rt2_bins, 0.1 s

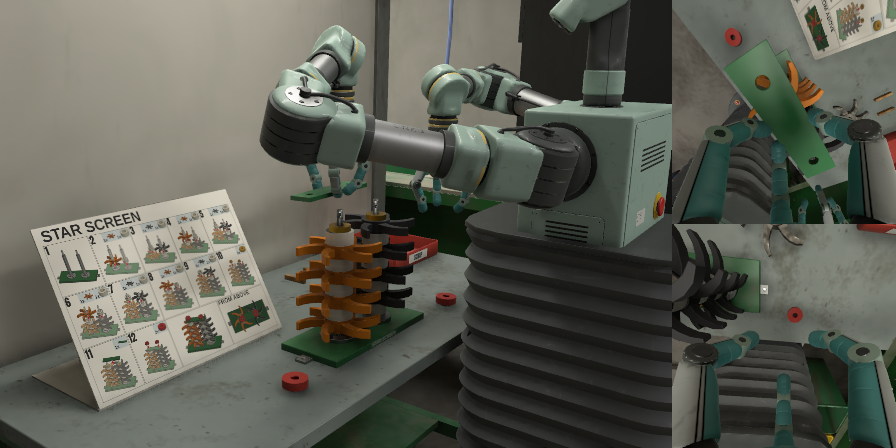R 351 -46 1011, 0 0 -100, -42 -91 0, 64, tips 0 -40 147, 35 20 146, -35 20 146. L 406 241 1079, 1 0 -100, 100 0 1, 38, tips 0 38 147, 14 -16 142, -14 -16 142. Base. Camera -348 1234 1331, 59 -77 -25, -80 -61 1

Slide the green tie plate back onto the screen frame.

0 127 124 109 128 128 155 146 128 130 128 126 127 128 131 126 127 126 117 124 129 127 127 214 128 128 128 128 128 128 128 128 128 128 128 128
